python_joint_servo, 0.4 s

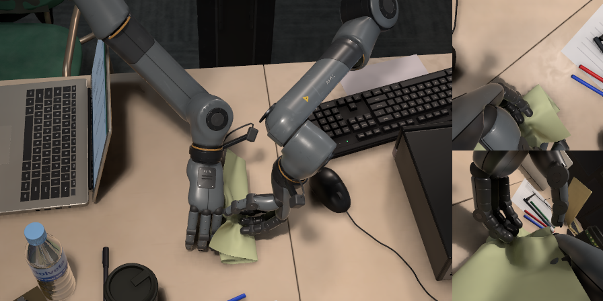R joints 83 35 -120 89 34 -50 106, 633 -81 15, 4 -16 -99, 100 2 3, 96, tips 17 -10 122, 29 106 123, 6 107 125, -18 107 121. L joints 50 15 -37 62 61 -78 130, 670 -18 76, 6 -88 -47, 4 -47 88, 48, tips 17 -14 123, 26 -79 125, 6 -79 124, -15 -79 121. Torso joints 632. Camera 1333 -57 1202, -59 1 -81, 2 100 0
right.servo_j([1.451, 0.618, -2.093, 1.546, 0.596, -0.865, 1.855])
right.gripper.move(0.096)
right.move_thumb(0.017, -0.010, 0.122)
right.move_index(0.029, 0.106, 0.123)
right.move_middle(0.006, 0.107, 0.125)
right.move_ring(-0.018, 0.107, 0.121)
left.servo_j([0.881, 0.270, -0.654, 1.076, 1.064, -1.365, 2.265])
left.gripper.move(0.048)
left.move_thumb(0.017, -0.014, 0.123)
left.move_index(0.026, -0.079, 0.125)
left.move_middle(0.006, -0.079, 0.124)
left.move_ring(-0.015, -0.079, 0.121)
torso.move(0.632)

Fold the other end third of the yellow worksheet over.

right.servo_j([1.445, 0.615, -2.094, 1.541, 0.583, -0.867, 1.864])
right.move_thumb(0.017, -0.008, 0.122)
right.move_index(0.029, 0.107, 0.124)
right.move_ring(-0.018, 0.108, 0.121)
left.servo_j([0.909, 0.238, -0.702, 1.013, 1.019, -1.360, 2.280])
left.gripper.move(0.037)
left.move_thumb(0.018, -0.023, 0.123)
left.move_index(0.026, -0.073, 0.125)
left.move_middle(0.006, -0.075, 0.124)
left.move_ring(-0.015, -0.071, 0.121)
